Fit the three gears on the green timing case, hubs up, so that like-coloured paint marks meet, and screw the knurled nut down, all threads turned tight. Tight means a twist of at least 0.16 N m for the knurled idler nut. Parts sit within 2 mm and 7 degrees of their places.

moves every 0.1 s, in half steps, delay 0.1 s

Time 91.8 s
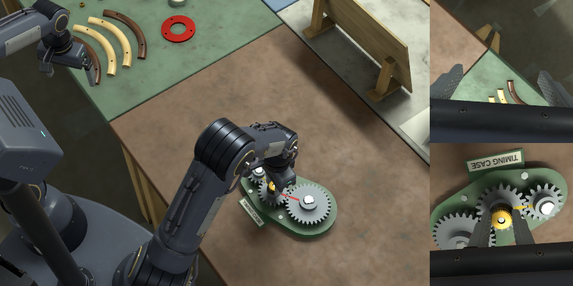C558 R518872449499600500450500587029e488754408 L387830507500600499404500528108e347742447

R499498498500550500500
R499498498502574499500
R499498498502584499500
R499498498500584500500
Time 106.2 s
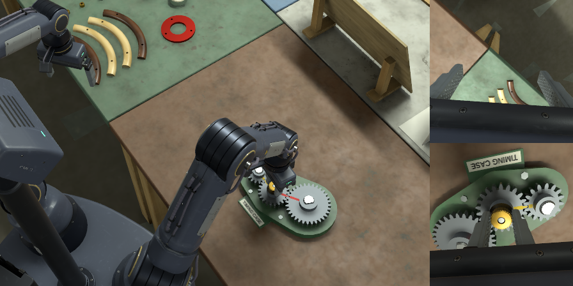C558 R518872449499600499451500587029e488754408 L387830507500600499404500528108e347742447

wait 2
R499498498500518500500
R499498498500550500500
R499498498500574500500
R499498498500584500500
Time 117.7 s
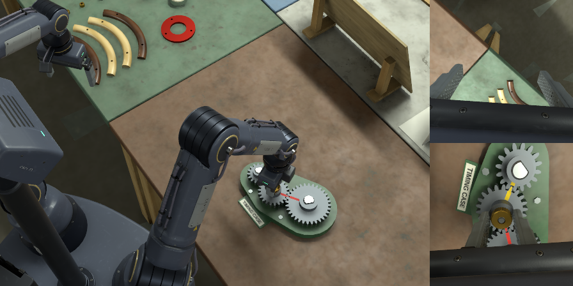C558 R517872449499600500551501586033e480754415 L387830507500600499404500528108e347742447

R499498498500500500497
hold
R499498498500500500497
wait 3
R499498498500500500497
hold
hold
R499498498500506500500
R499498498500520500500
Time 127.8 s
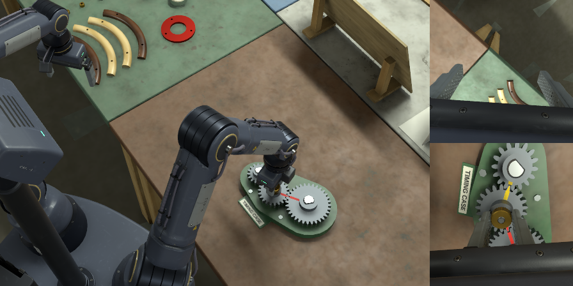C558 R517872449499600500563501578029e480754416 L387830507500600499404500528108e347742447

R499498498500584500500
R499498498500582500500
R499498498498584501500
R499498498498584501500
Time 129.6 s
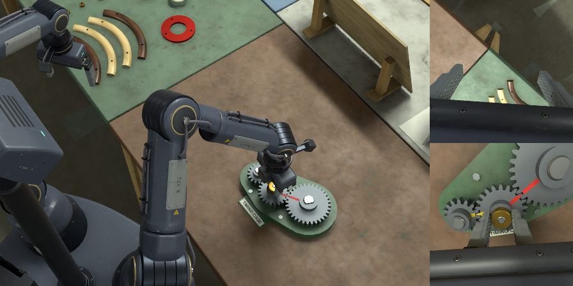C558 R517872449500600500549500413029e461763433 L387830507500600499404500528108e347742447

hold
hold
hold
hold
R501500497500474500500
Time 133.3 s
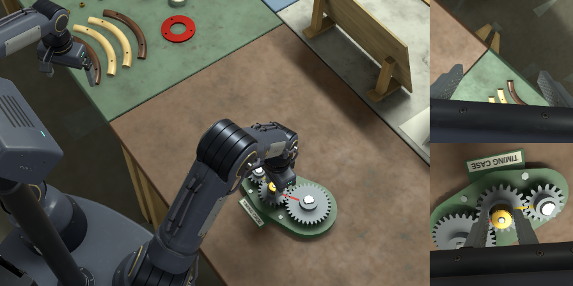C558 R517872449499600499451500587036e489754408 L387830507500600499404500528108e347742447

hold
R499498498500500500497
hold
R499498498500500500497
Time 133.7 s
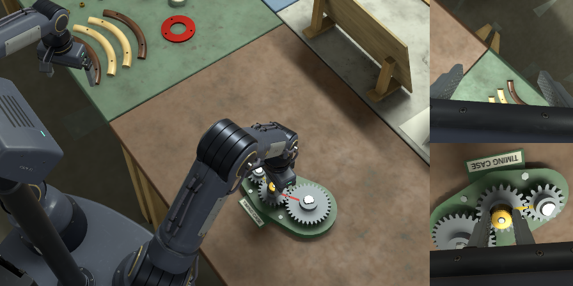C558 R518872449499600499451500587030e489754408 L387830507500600499404500528108e347742447

hold
R499498498500500500497
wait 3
R499498498500500500497
hold
hold
R499498498500518500500
R499498498500550500500
R499500498500574500500
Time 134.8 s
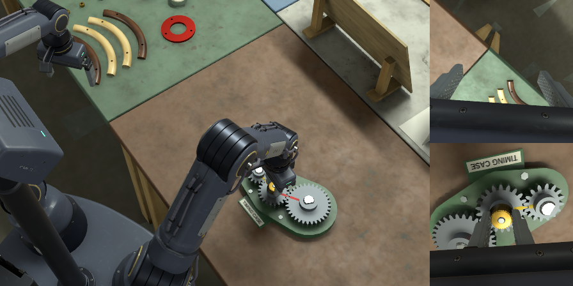C558 R517872449499600499454500589029e489754408 L387830507500600499404500528108e347742447

R499500498499584498500
R499500498499582498500
R499500498500584500500
R499498498500470500500
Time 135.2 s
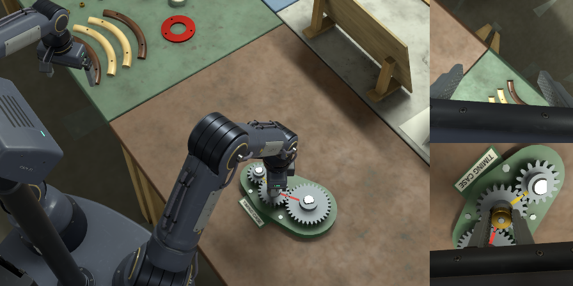C558 R517872449499600500508500600029e484754412 L387830507500600499404500528108e347742447

hold
hold
hold
hold
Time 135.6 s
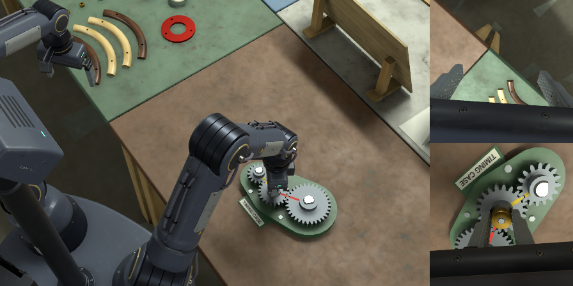C558 R517872449499600500495500600029e485754411 L387830507500600499404500528108e347742447

R499498498500500500516
hold
hold
hold
hold
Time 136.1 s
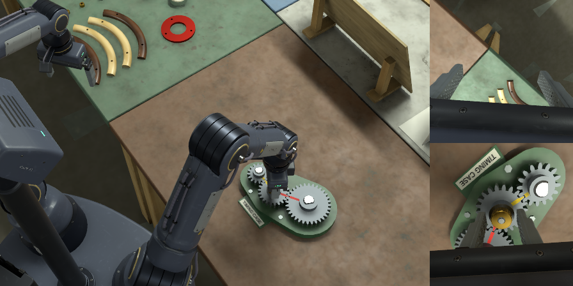C558 R517872449499600499495500600045e485754411 L387830507500600499404500528108e347742447

hold
hold
R499500498500476500500
R499500498500430500500
R501500497503396501500
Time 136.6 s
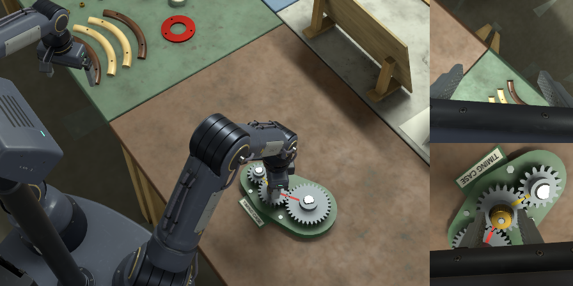C558 R517872449499600499484501599045e485754411 L387830507500600499404500528108e347742447

R502498499503384501500
R500498500500382500500
R498498501500406500500
R499498498500450500500
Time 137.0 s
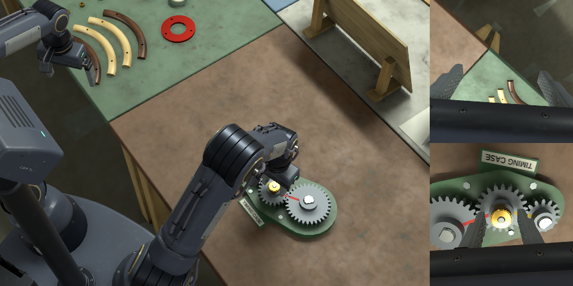C558 R517872449499600499417500556045e492754405 L387830507500600499404500528108e347742447

hold
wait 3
R499500498500500500497
hold
hold
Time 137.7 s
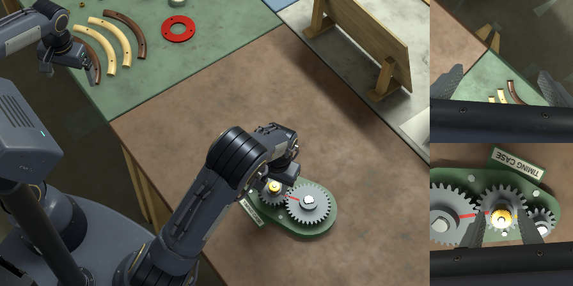C558 R518872449499600499411500545045e493755404 L387830507500600499404500528108e347742447

hold
R499498498500500500497
hold
R499498498500500500497
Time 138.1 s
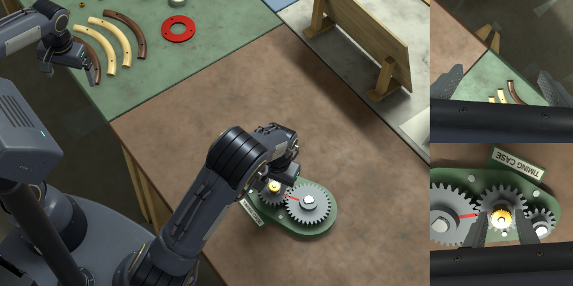C558 R518872449499600499411500545039e493755404 L387830507500600499404500528108e347742447

hold
R499498498502500499497
hold
R499500498500500500497
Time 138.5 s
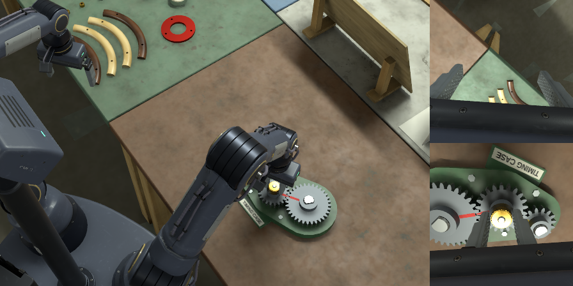C558 R518872449500600500411500545033e493755404 L387830507500600499404500528108e347742447

hold
R499500498500500500497
R499498498
R499498498500500500497
hold
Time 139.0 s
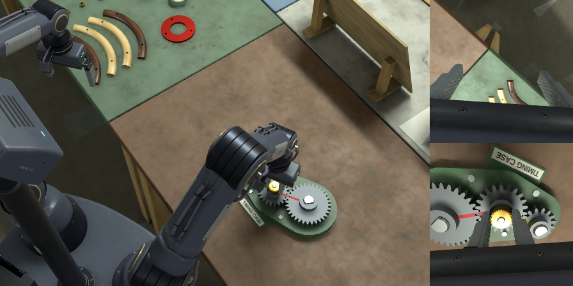C558 R518873449499600499411500545029e493755404 L387830507500600499404500528108e347742447

hold
hold
R499498498500500500497
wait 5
R499498498500506500500
R499498498500514500500
R499498498500520500500
R499498498500524500500
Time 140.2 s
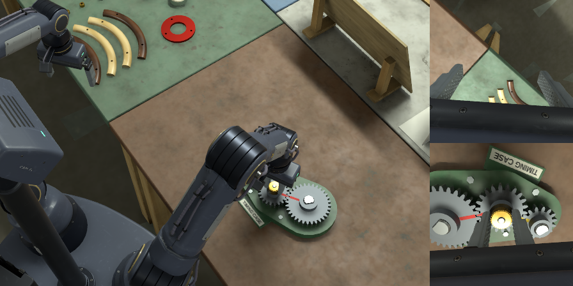C558 R518873449499600499414500550029e493755404 L387830507500600499404500528108e347742447

R499498498500524500500
R499498498500518500500
R499498498500500500500
hold
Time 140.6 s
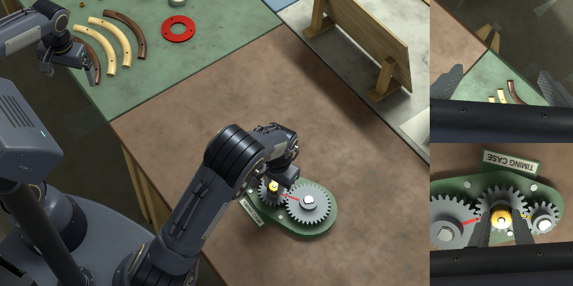C558 R518873449499600499421500561029e492755405 L387830507500600499404500528108e347742447

hold
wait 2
R499498498500498500516
hold
hold
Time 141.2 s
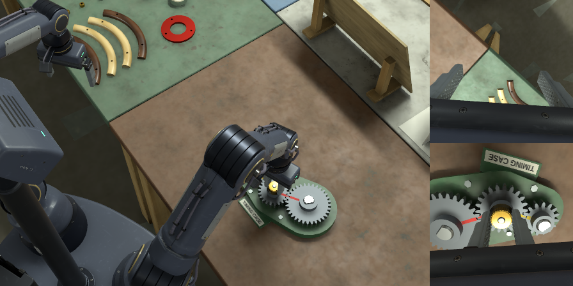C558 R518873449499600499419500559029e492755405 L387830507500600499404500528108e347742447

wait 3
R499500498
hold
hold
R499492498
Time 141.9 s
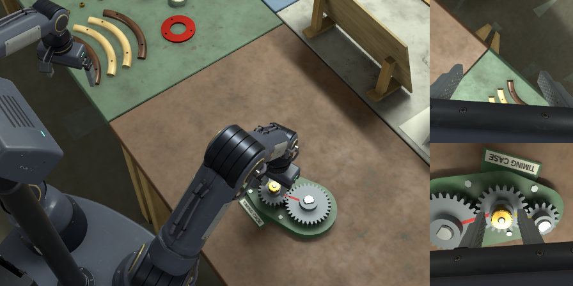C558 R518873449499600499419500558045e492755405 L387830507500600499404500528108e347742447

R497486499
R497472499
R498462496500500500509
R499450492
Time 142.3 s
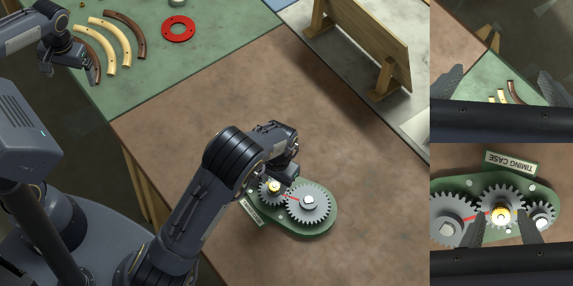C558 R517869449499600499419500558045e491753403 L387830507500600499404500528108e347742447

R497444488502500499520
R496438484
R493434479500500500530
R492434471
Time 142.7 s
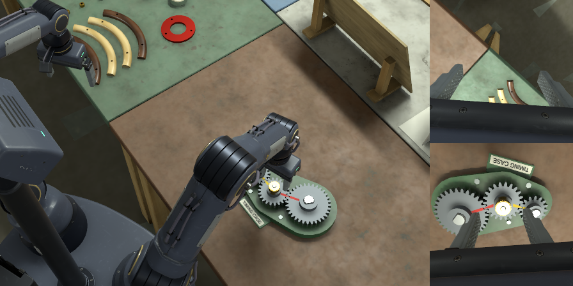C558 R517857447499600500419499558068e488749395 L387830507500600499404500528108e347742447

R490434465500500500512
R487438460
R486446458500500500511
R488454457
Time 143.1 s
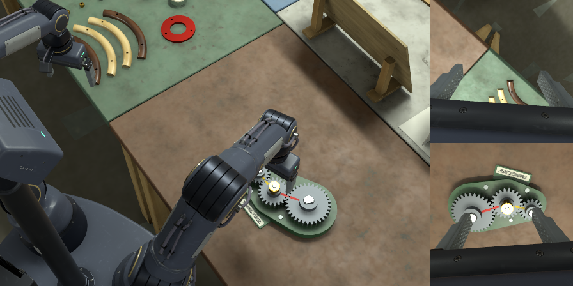C558 R515844440499600500419499558094e484744382 L387830507500600499404500528108e347742447

R488460457500500500511
R489466459
R489472463
R493480473
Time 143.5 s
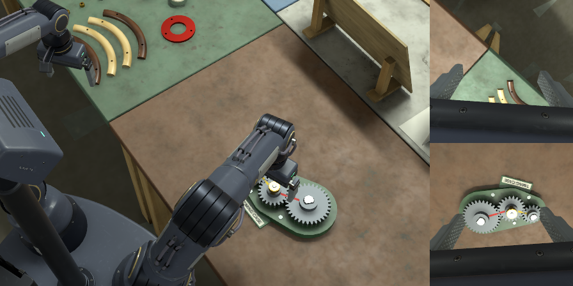C558 R512836431500600500419499558109e480742370 L387830507500600499404500528108e348742447

R495490483
R495496489
hold
hold
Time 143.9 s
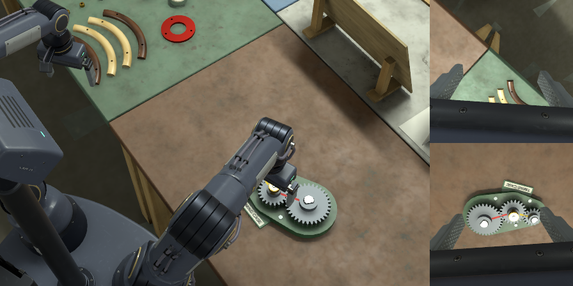C558 R512834428499600500419499558109e479742365 L388830507500600499404500528108e348742447

hold
hold
R499498498
hold
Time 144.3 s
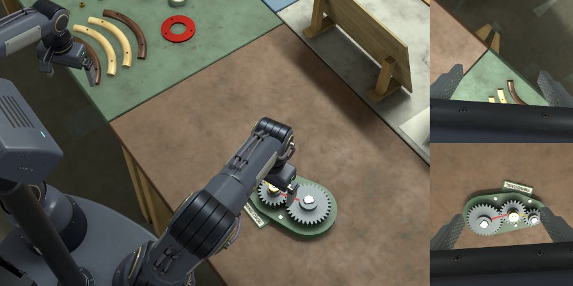C558 R511834428499600500419499558109e479742365 L388830507500600499404500528108e348742447

hold
hold
hold
hold
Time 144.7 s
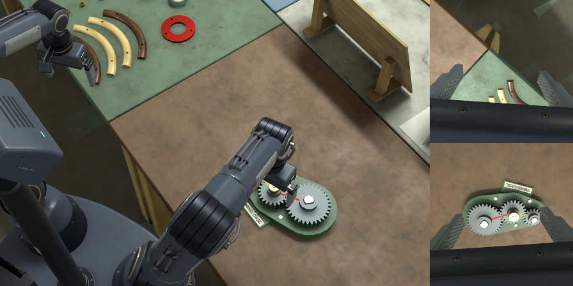C558 R511834428499600500419499558109e479742365 L387830507500600499404500528108e348742447

done
